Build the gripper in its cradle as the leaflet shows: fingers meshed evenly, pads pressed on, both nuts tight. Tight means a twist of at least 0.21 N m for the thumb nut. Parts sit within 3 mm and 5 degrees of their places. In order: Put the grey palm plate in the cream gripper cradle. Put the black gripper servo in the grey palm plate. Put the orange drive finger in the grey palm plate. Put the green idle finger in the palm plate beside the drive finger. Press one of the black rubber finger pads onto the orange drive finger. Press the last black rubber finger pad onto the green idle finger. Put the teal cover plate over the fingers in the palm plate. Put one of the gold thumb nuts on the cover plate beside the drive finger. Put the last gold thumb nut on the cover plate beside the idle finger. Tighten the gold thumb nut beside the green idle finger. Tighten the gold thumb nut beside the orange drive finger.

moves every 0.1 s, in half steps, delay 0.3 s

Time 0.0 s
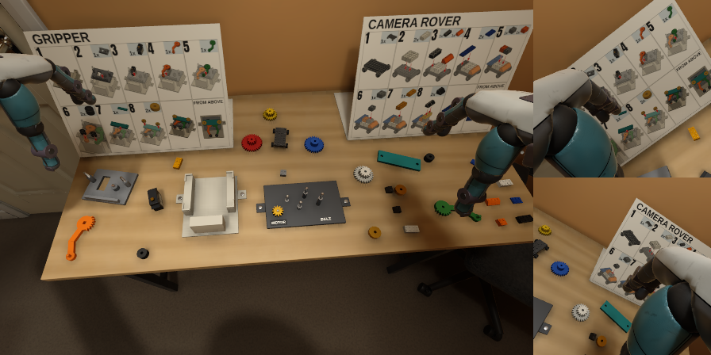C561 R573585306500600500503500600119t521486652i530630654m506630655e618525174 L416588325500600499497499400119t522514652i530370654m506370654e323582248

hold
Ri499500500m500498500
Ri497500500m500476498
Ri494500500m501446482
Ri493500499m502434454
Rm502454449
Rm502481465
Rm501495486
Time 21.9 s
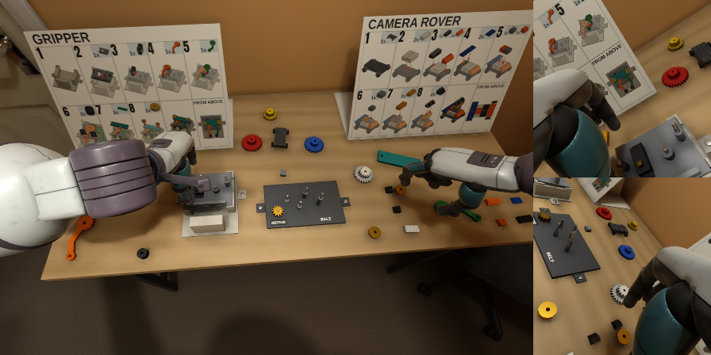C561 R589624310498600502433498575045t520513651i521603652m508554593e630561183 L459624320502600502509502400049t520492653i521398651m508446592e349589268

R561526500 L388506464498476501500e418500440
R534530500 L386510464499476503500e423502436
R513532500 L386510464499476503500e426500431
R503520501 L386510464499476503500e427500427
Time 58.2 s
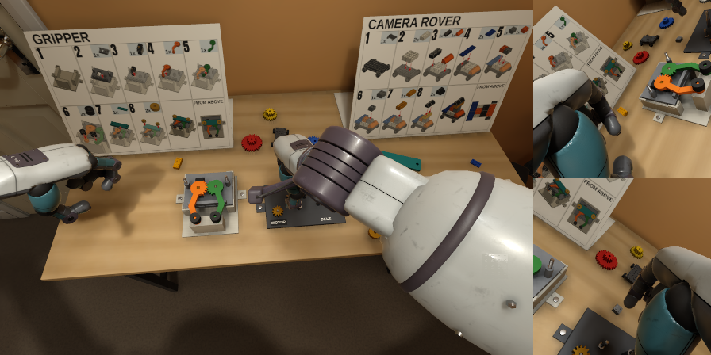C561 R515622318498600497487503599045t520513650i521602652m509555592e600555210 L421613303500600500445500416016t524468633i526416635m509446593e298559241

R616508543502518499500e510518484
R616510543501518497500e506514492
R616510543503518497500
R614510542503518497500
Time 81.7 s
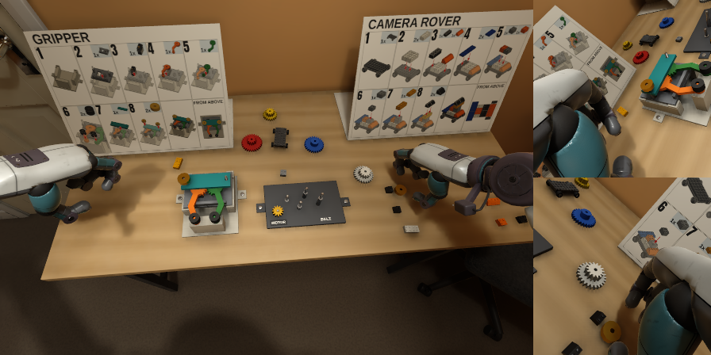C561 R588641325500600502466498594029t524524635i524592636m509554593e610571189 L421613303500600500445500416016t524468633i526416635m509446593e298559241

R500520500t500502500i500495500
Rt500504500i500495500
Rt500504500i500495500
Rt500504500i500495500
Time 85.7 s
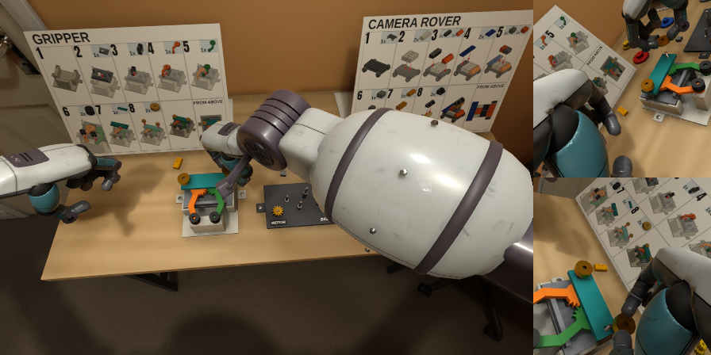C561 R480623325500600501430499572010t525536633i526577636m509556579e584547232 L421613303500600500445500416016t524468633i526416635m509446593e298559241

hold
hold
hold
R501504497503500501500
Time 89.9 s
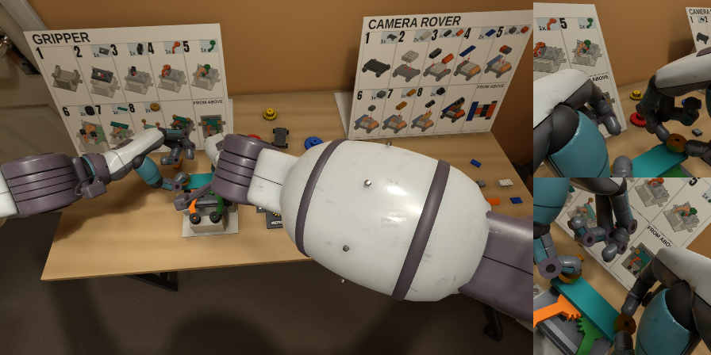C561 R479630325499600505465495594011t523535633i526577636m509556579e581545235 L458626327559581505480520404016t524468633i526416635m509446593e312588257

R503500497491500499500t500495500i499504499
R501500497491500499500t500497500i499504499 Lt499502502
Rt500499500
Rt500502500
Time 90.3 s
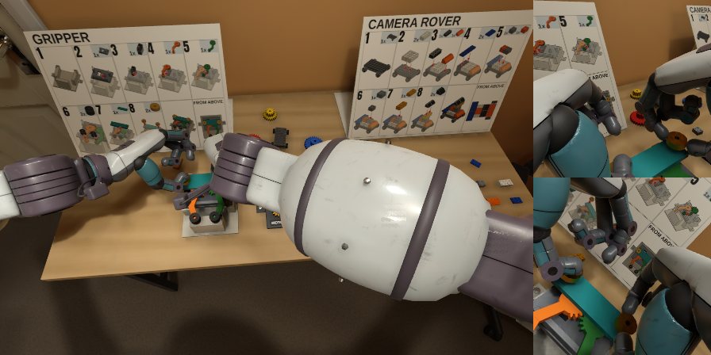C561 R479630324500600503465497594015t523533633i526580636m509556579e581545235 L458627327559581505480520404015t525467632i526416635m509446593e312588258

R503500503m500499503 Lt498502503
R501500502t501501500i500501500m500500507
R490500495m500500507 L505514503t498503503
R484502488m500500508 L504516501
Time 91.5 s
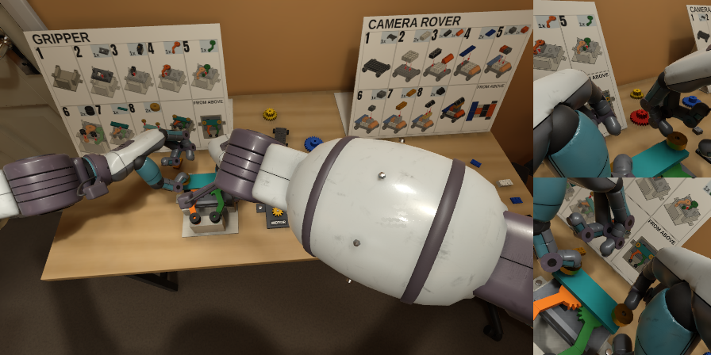C561 R483629322500600500465500594019t524532633i525589636m509554592e582543233 L458627327559581504480519404015t525467633i526416635m509446593e312588258

R468504537i500498500 Lt498506503
R471504503i500501501
R471500486i500502501m500500501
R463500490t503502500
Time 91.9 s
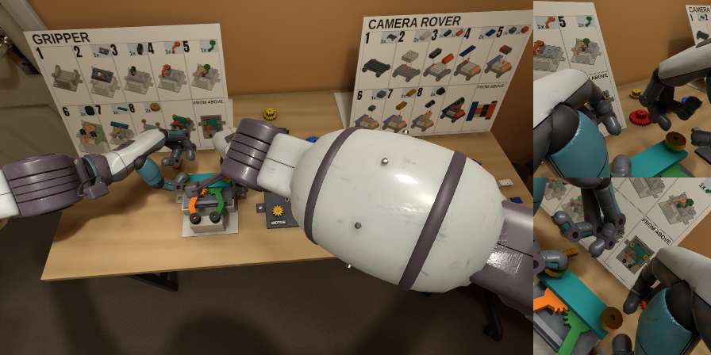C561 R482629327500600500465500594015t524532633i526582634m509554592e581544234 L458627327559581504480520404015t524466633i526416635m509446593e313588258

R462502506t504502499i500501500 Lt498506504
R470504511t503502499
R498504482
R526502450t500501500 L504518501
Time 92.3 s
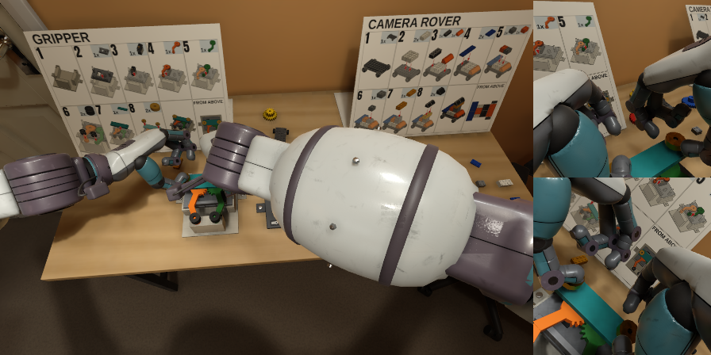C561 R476629325500600500465500594017t523531634i526583635m509554593e577543238 L458627327559581504480520404015t523467633i526416635m509446593e313588258

R537500465t499500500 Lt496506504
R532500503
R534504521e513512490 Lt497507503
R543506516i499497499
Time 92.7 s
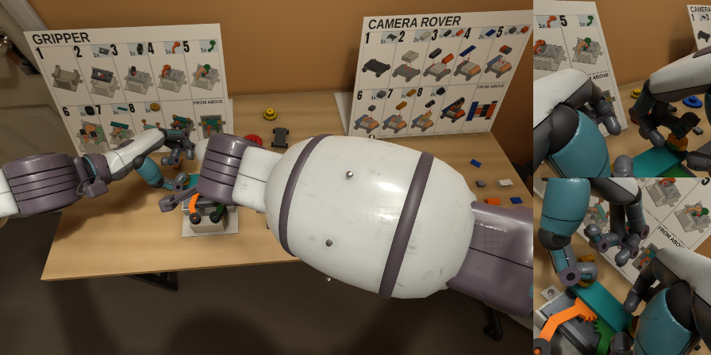C561 R476629320500600500465500594016t525533633i526584635m509554593e578542237 L458627327559581504480519404016t525467633i526416635m509446593e312588258

R543506497i499496499 Lt495508503
R533502492
R505502522i500494498 Lt495507503
R477504553i500494498
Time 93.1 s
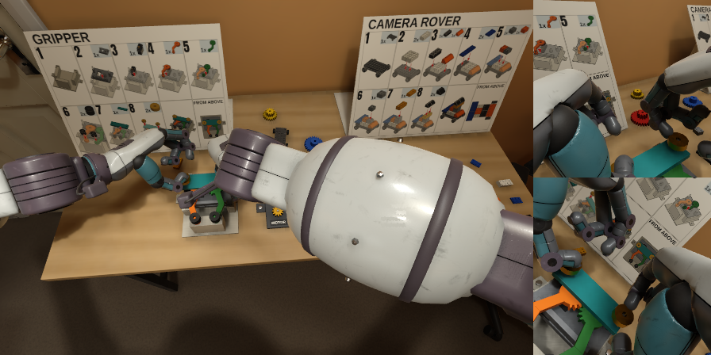C561 R481629322500600500465500594018t525533633i525588636m509554593e582544233 L458627328559581504480519404016t526468633i526416635m509446593e312588258

R468504539i500498499 Lt497507502
R471504503i500501500
R470500484i500502501
R462502491e485498517
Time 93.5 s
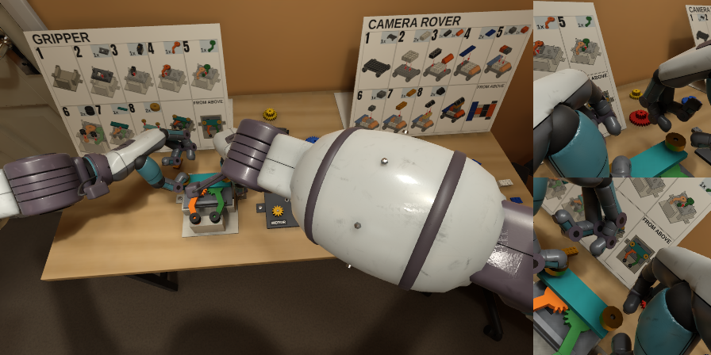C561 R482629328500600500465500594015t524532633i526582634m509554593e581544234 L458627327559581504480519404016t524468633i526416635m509446593e313588258

R461502508e480500523 Lt498506502
R470504511t502501499
R498502482t501502499 Lt498505501
R526502450 Lt497505501
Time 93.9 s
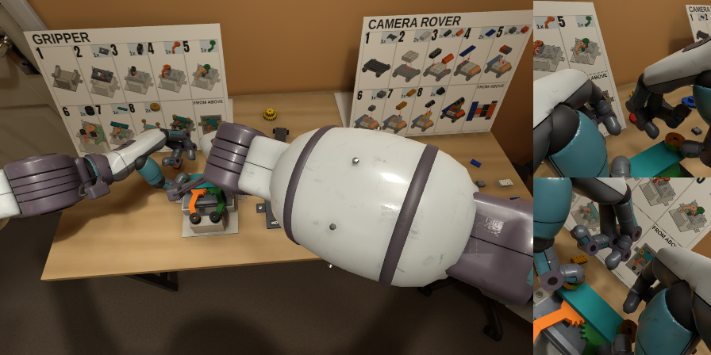C561 R476629325500600500465500594017t524531634i526584635m509554593e577542238 L458627327559581504480520404016t523468632i526416635m509446593e313588258

R535500466t499500500 Lt496505501
R530500501 Lt496506501
R531502520 Lt497507502
R540502515
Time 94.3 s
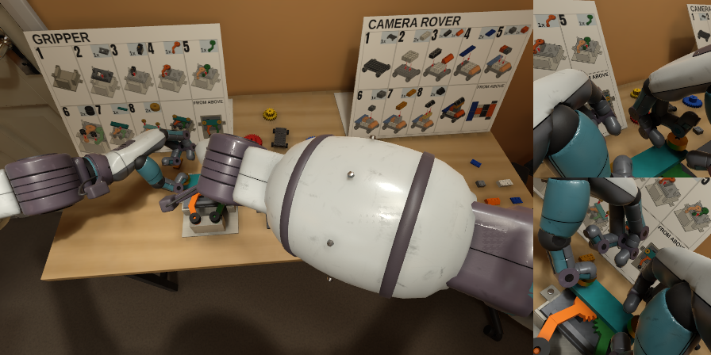C561 R477630320500600500465500594016t525533633i526584635m509554593e578542237 L458627328559581504480519404017t525468631i526416635m509446593e313588258

R541502498i499496498 Lt495507502
R531502492
R503502522i500495498e495506510 Lt495507502
R477502553i500495498e470500539
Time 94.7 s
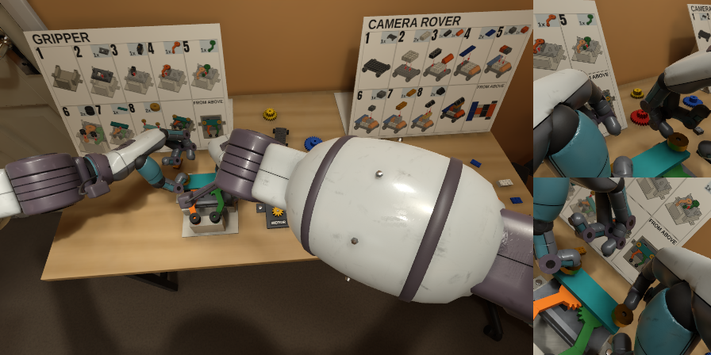C561 R483630322500600500465500594018t524532633i525588636m509554593e582543233 L458627328559581504480519404019t525470630i526416635m509446593e313588258

R468504537i500499500
R471502501i500501501 Lt497508502
R470500484
R463500490
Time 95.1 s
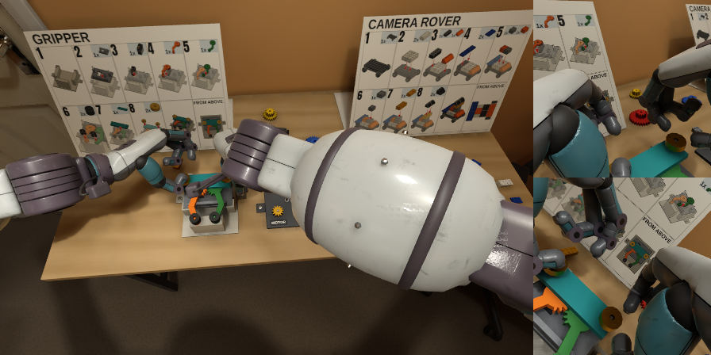C561 R484630326500600500465500594016t524532633i526583634m509554593e581544234 L459627327558581504480519404019t523470630i526416635m509446593e313588258

R460500506t503501500i500501500 Lt497508502
R468502512
R497502482t501502499
R526502450 Lt496509502
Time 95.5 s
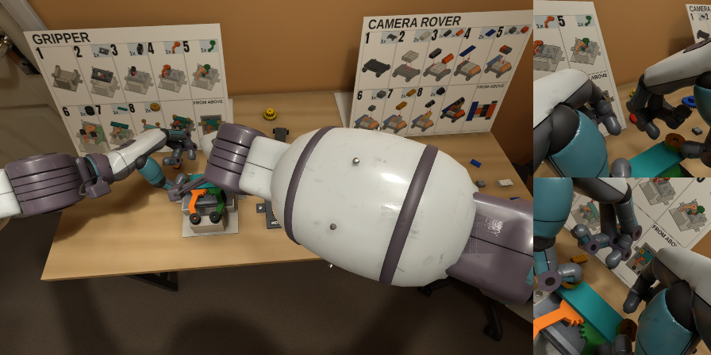C561 R476630325500600500465500594017t524531634i526583635m509554593e577542238 L458627328558581504480519404019t523471631i526416635m509446593e313588258

R535498464t499500500e539512463
R530500501 Lt495509502
R531504520 Lt496507501
R540504515i499496499 Lt496509502
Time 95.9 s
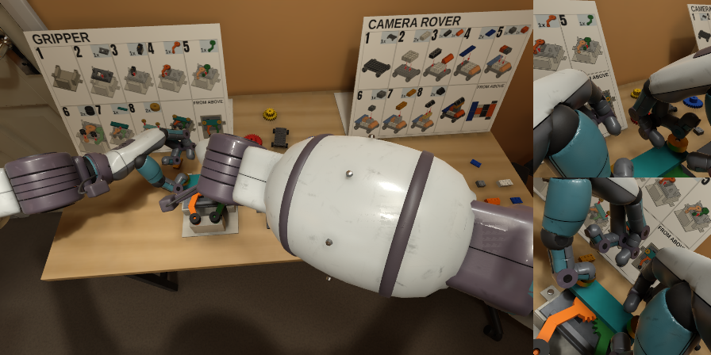C561 R477630320500600500465500594016t525533633i526584635m509554593e578542237 L458627328559581504480519404020t525471631i526416635m509446593e313588258

R541502498 Lt495506501
R531502492i500495499 Lt494509502
R503504522 Lt495506501
R477504553i501495499 Lt495509502
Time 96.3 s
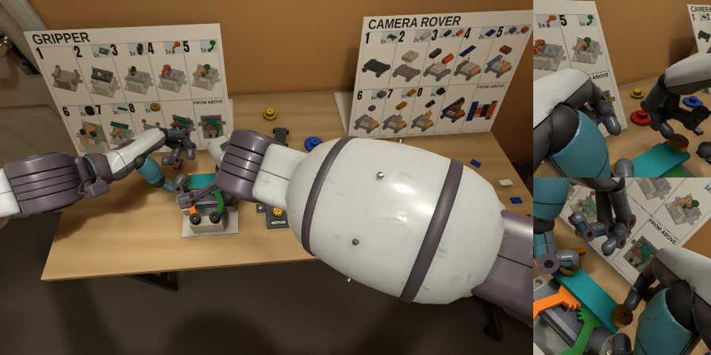C561 R483629322500600500465500594018t524532633i525587636m509554593e582544233 L458627328559581504480519404021t525472632i526416635m509446593e313588258

R468504537i500499500 Lt497506501
R473502502i500501500 Lt497509502
R486498488i500502500 Lt496506501
Lt495508502
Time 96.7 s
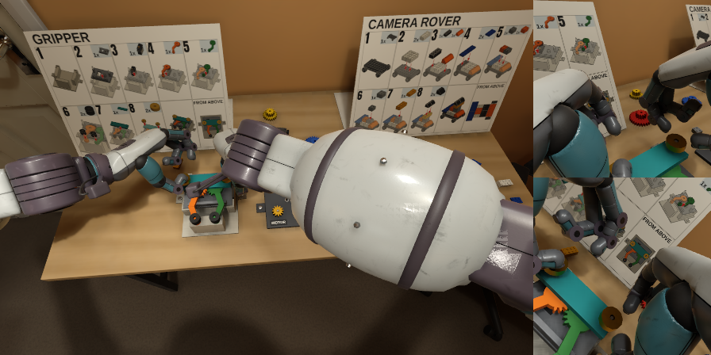C561 R482630328500600500465500594016t524532633i526582635m509554593e581543234 L458627328559581504480519404021t524472631i526416635m509446593e313588258

Rt502501499 Lt496506501
Lt496509502
Lt497506501
R489502499t502501499 L503516501t496509502
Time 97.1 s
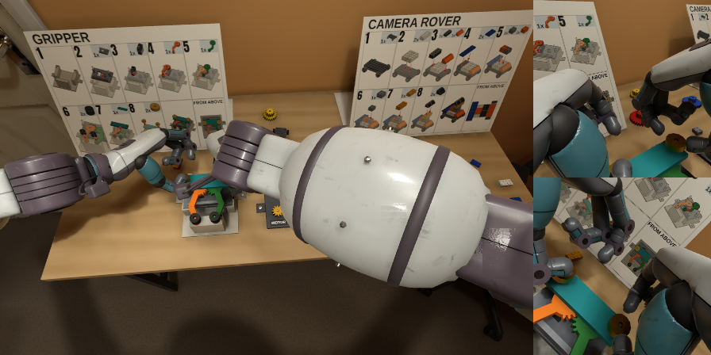C561 R480630326500600500465500594017t523532634i526584635m509554593e579542236 L458627328559581504480519404020t524472631i526416635m509446593e313588258

R472502498e490502514 L504516501t497506501
R463502503 L505514503t497509502
R465502515t502502499 Lt498506501
R486502496 Lt498508502
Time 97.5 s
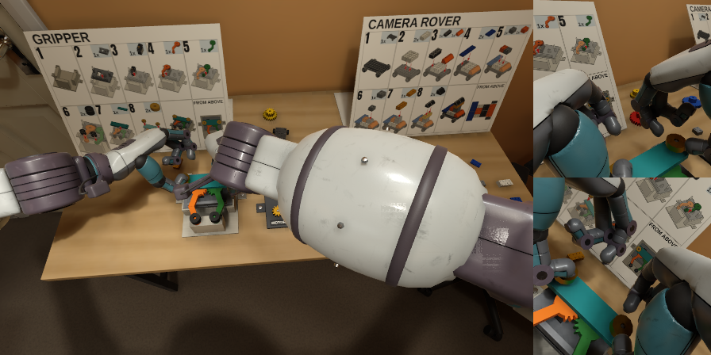C561 R479630326500600500465500594017t523532633i526584635m509554593e578542236 L458627328559581504480519404021t524472631i526416635m509446593e313588258

R516504457t500502499 Lt498505501
R534502454t499500500 Lt497507502
R532500488 Lt497504501
R530502516500500500500t499499501 L504516499t498508502
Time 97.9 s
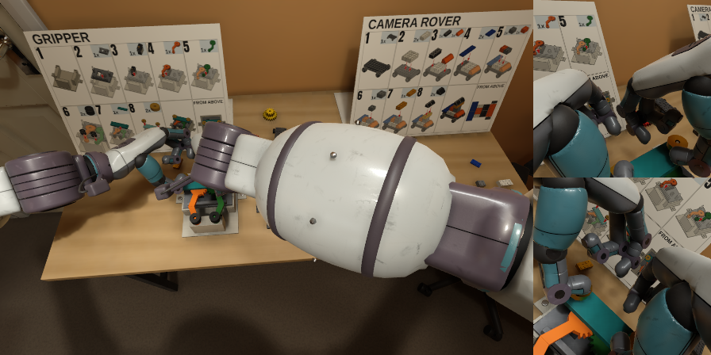C561 R473630324501600500465500594016t526533633i526584635m509554593e575542240 L458627328559581504480519404023t525474632i526416635m509446593e313588258

R539504519 Lt499505501
R541504504i499497499 Lt497508502
R536502489t499500500i499496499 Lt497504501
R515502508i500495499 Lt497507502
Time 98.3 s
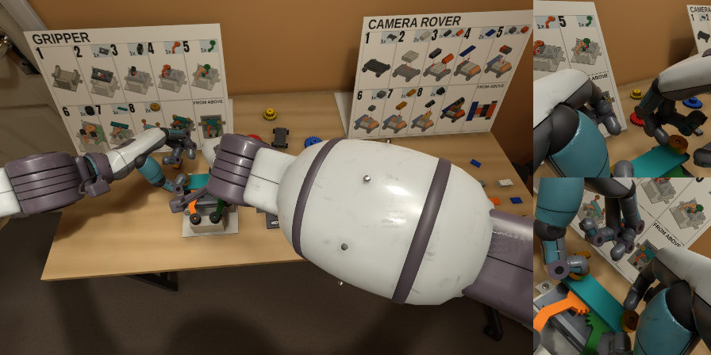C561 R480630322500600501465500594017t525533633i526587636m509554593e580543234 L458627328559581504480519404023t525474632i526416635m509446593e313588258

R487502546e475502533 Lt498504501
R469502549 Lt499507502
R471504513i500501500 Lt500505501
R473502487 Lt498507502
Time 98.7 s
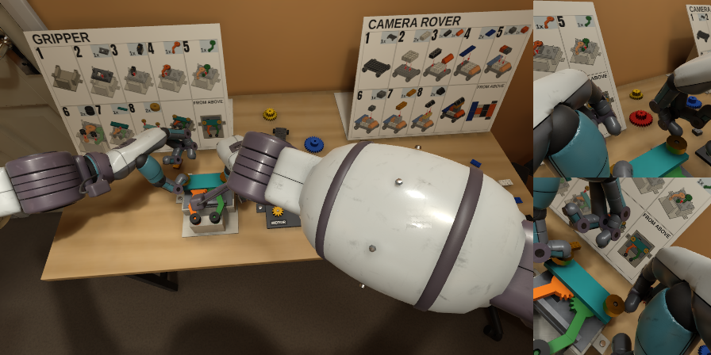C561 R485630323500600501465499594016t524532633i525584635m509554593e584544231 L459626328558581504480519404022t523473632i526416635m509446593e313588258

R466500485 Lt498504501
R460500500t503501499 Lt498507502
R462502514 Lt500505501
R484504497 Lt500507502
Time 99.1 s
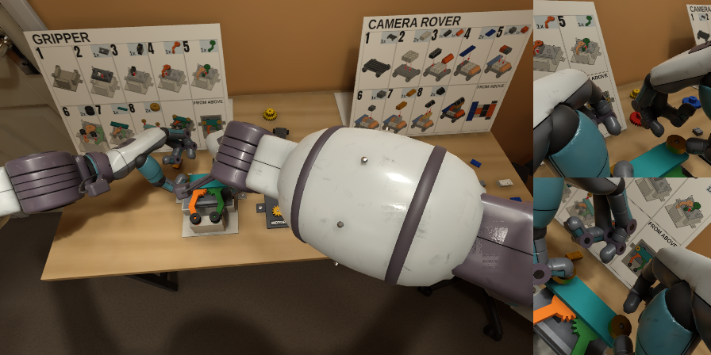C561 R480630326500600500465500594017t522531634i526584635m509554593e579543236 L458627328559581504480519404023t524474632i526416635m509446593e313588258

R516502457t501502499e527508473 Lt499505501
R536500453t500501500 Lt497507502
R534500489t499500500 Lt497504501
R530502516 Lt498507502
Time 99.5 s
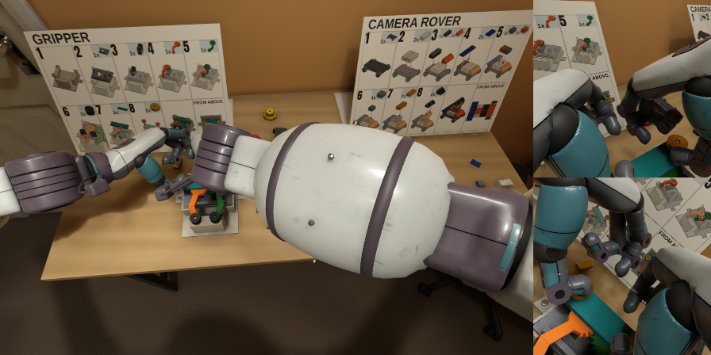C561 R473630324501600500465500594016t525532633i526584635m509554593e575541240 L458627328559581504480519404023t526474632i526416635m509446593e313588258

R537504518 Lt499505501
R541502504i500496499 Lt497507502
R538502488i500496499 Lt496504501
R517502507i500495499 Lt496507502
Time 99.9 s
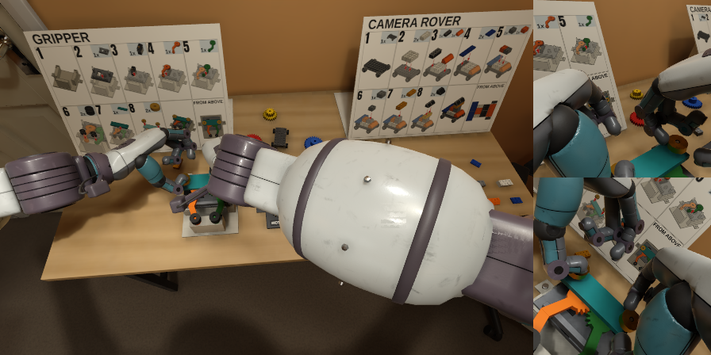C561 R479630321500600501465499594017t525533633i526587636m509554593e580543234 L458627328559581504480519404023t525474632i526416635m509446593e313588258

R487502546 Lt497504501
R469504549 Lt498507502
R469504514i500501500 Lt499505501
R471500488e491500511 Lt498507502
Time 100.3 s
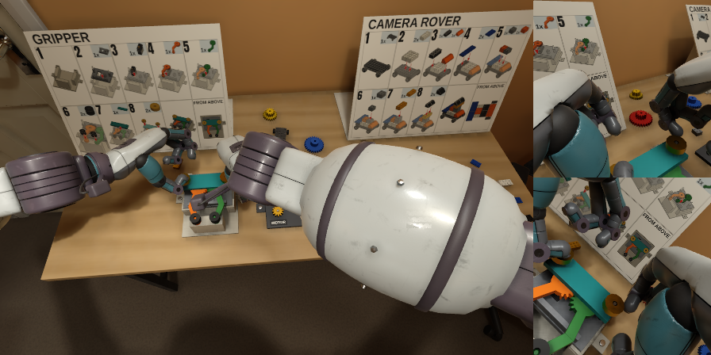C561 R485630323500600501465499594016t524532633i526583635m509554593e584544231 L459626328558581504480519404023t523474632i526416635m509446593e313588258

R466498485 Lt497504501
R462500499t503502500 Lt498507502
R462504514 Lt500504501
R484504497 Lt499507502
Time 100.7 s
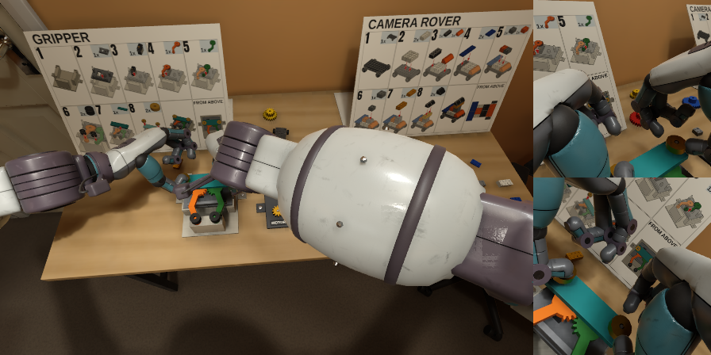C561 R480630326500600500465500594017t522531634i526583635m509554593e578543236 L458627328559581504480519404023t524475632i526416635m509446593e313588258

R516502457t500503499 Lt499505501
R534500454t500501499 Lt497507502
R534500489t499500500 Lt496504501
R530504516t499499500 Lt497507502
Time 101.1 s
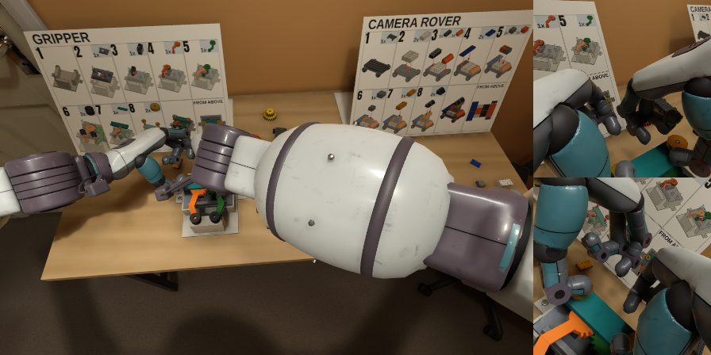C561 R473630324501600500465500594016t525533634i526584635m509554593e575541240 L458627328559581504480519404024t526475632i526416635m509446593e313588258

R539506517e518514484 Lt498504501
R540504502 Lt496507502
R538502488i500496499 Lt496504501
R515502508 Lt496506502
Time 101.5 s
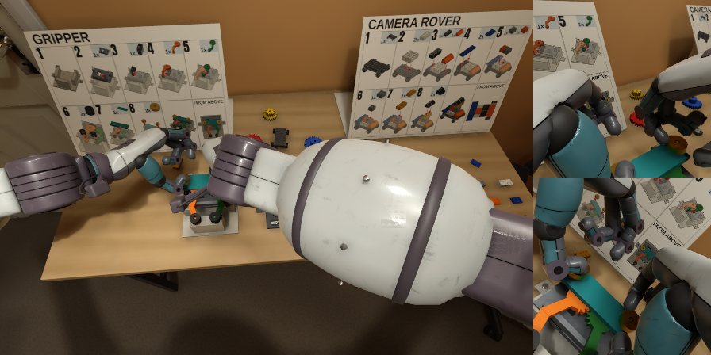C561 R480630322500600501465500594017t524533633i526587636m509554593e580542234 L458627328559581504480519404024t526475632i526416635m509446593e313588258

R485502547i501494498 Lt497503501
R469502549i500497499 Lt498507502
R469504516i500501500 Lt499504501
R473500487 Lt497506502
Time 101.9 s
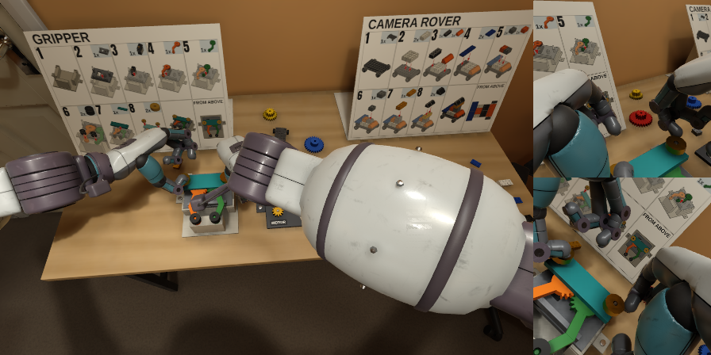C561 R485630323500600500465499594016t524532633i525584635m509554593e584544231 L459626328558581504480519404023t524474632i526416635m509446593e313588258

R466498485 Lt497503501
R460500500t503501499 Lt497506502
R462504514t503502499e477500526 Lt499504501
R486504496 Lt498507502
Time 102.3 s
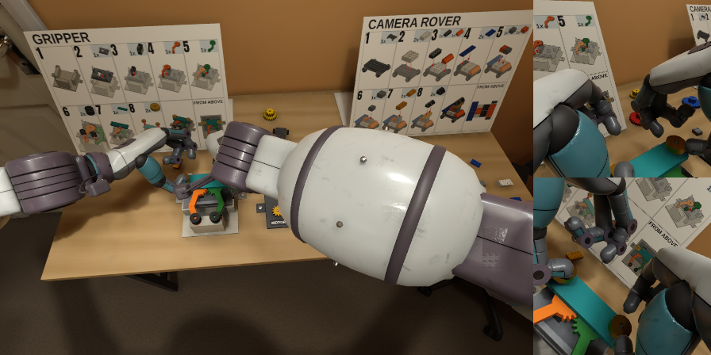C561 R479630326500600500465500594017t522531634i526584635m509554593e578542236 L459626328558581504480519404023t524475632i526416635m509446593e313588258

R518504457 Lt498504501
R534500454t499500500 Lt496506502
R532498490 Lt496503501
R530502516 Lt497506502
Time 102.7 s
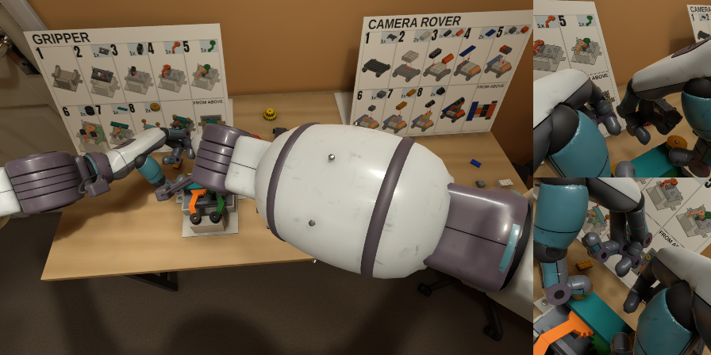C561 R473630324501600500465500594016t525533633i526584635m509554593e575542240 L458627328559581504480519404024t526475632i526416635m509446593e313588258

R539506519 Lt498504501
R541504504 Lt496507502
R536502489i500496499 Lt495503501
R523502487i500495499 Lt495506502
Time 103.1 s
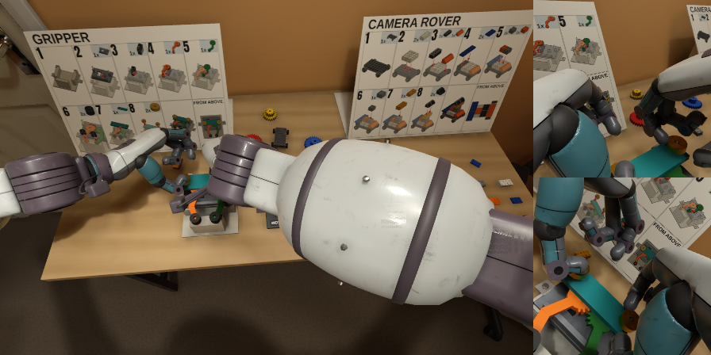C561 R480630322500600501465500594017t525533633i526587636m509554593e580542234 L458627328559581504480519404024t526475632i526416635m509446593e313588258

R510502493 Lt497503501
Ri501495499 Lt497506502
Ri500496499 Lt497504501
Lt497506502
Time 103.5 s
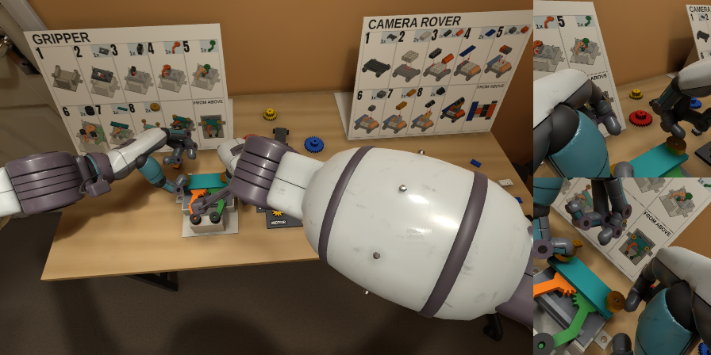C561 R486630320500600500466500594017t524532633i525585636m509554593e584544230 L459626328559581504480519404024t524475632i526416635m509446593e313588258

R493502513e493504511 Lt497503501
R478502545e473500536 L504514501t496506502
R467502556e461496548 Lt497504501
R467502529i500501500 Lt497506502
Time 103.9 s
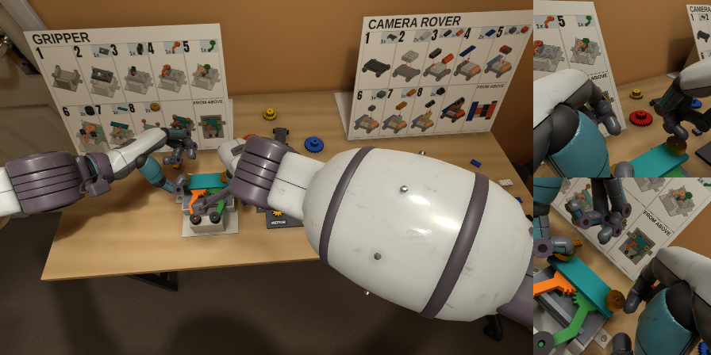C561 R487630320500600500466500594016t524533633i525583635m509554593e585544229 L459626328559581504480519404024t524475632i526416635m509446593e313588258

R473502494i500502500 Lt498503501
R468500485i500503500 Lt497506502
R461500495 Lt498503501
R462502512t503501499 Lt499506502
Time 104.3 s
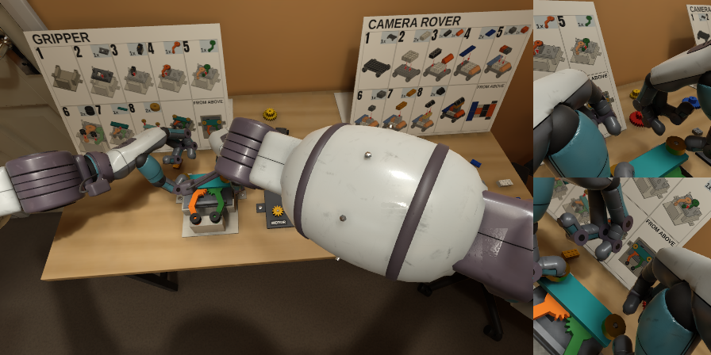C561 R481630328501600500465500594016t522531634i526581635m509554593e579543236 L459626328559581504480519404024t524476632i526416635m509446593e313588258

R476504505 Lt499504501
R508504470t500502498 Lt498507502
R531502451 Lt498503501
R535498477t499500500 Lt496506502
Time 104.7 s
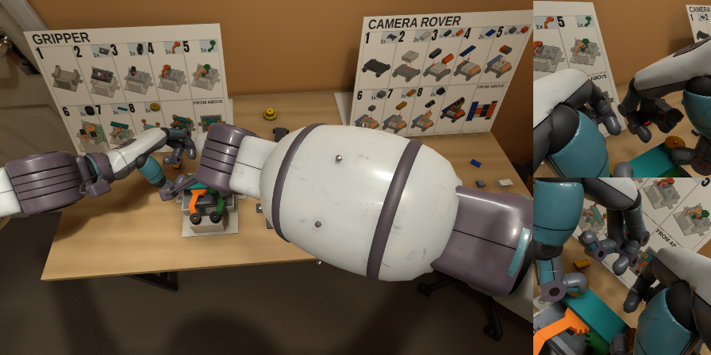C561 R473630326500600500465500594017t525531634i526584635m509554593e575542239 L459626328559581504480519404024t524475632i526416635m509446593e313588258

R530500509t499500501 Lt497503500
R536504520e517512486 Lt498506502
R543504510i499496499 Lt498504501
R539504492 Lt496506502
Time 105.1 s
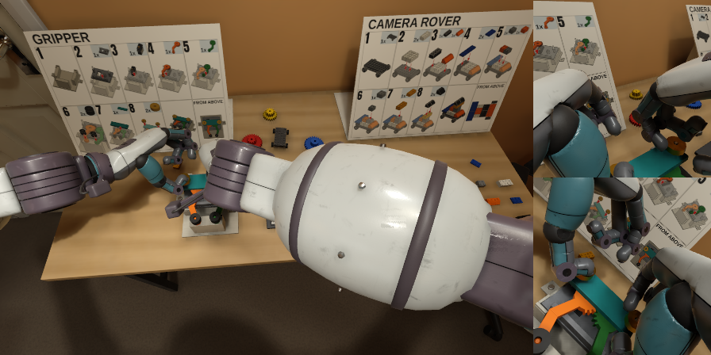C561 R478630320500600501465499594017t525532633i526587636m509554593e579542235 L459626328559581504480519404024t524475632i526416635m509446593e313588258

R522502497i500495500 Lt497503500
R494502535i500495499 Lt497506502
R473504555i500496499 Lt499503501
R469504527i500500499 Lt499507502
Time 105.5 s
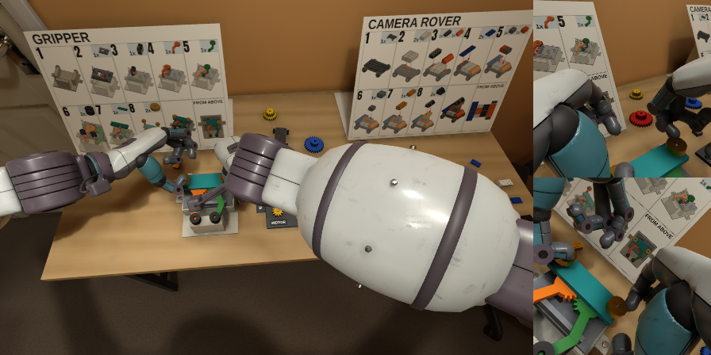C561 R485630322500600500465500594018t524532633i525587636m509554593e583544231 L459626328559581504480519404025t525476632i526416635m509446593e313588258

R470502492i500502500 Lt499504501
R468498485 Lt497506502
R461500495t503501499 Lt498503500
R460500513e475500527 Lt499506502
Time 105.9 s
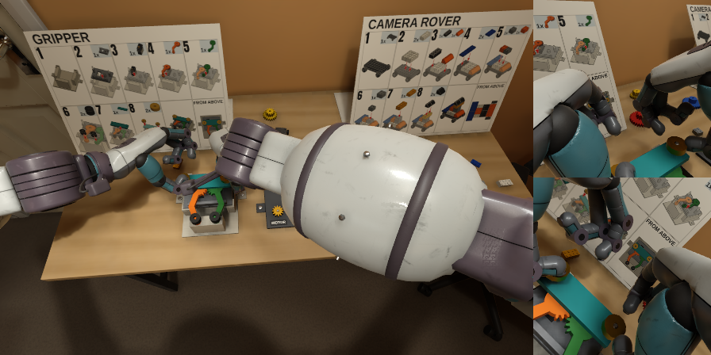C561 R481631327500600500465500594016t522531634i526582634m509554593e579542236 L458626328559581504480519404025t525476632i526416635m509446593e313588258

R476502505e488502514 L503516501t500504501
R509504468t501502499e521502479 Lt499507502
R530500449t500501499 Lt497503501
R534500475t499500500 Lt496506502
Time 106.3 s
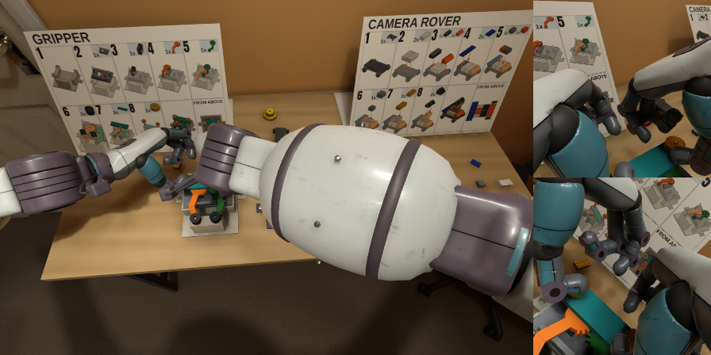C561 R474630326500600501465499594017t525531634i526584635m509554593e575542240 L459626328559581504480519404024t525475632i526416635m509446593e313588258

R530500509 Lt497503500
R538504522 Lt497506502
R548504514 Lt497504500
R552504499i499497500 Lt495507502
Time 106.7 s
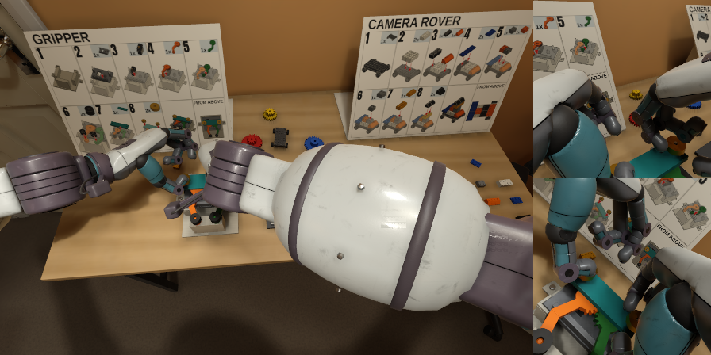C561 R477630320500600501464499593017t525533633i527586635m509554593e579542235 L459626328559581504480519404024t525475632i526416635m509446593e313588258

R527502500i499495499 Lt496503500
R494500535i500494499 Lt497506502
R472502553 Lt498503501
R469504527i499500500e477498528 Lt498506502
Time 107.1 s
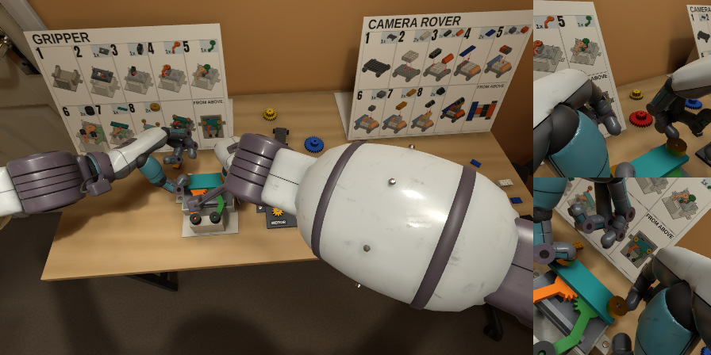C561 R486630321500600500465500594018t524532633i525587636m509554593e583543231 L459626328559581504480519404025t524476632i526416635m509446593e313588259

R473502494i500502500 Lt498503500
R468500485 Lt496506502
R458500494t505501500 Lt497503500
R459502511 Lt498506502
